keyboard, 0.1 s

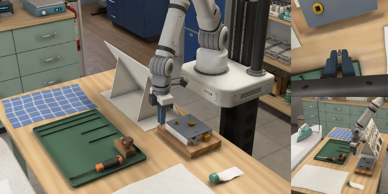R 42 812 1320, 0 100 -1, 38 -1 -93, 8. Base. Camera 933, -1 47 88, 100 2 0

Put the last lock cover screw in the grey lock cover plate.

> d11 w7 q10 x7
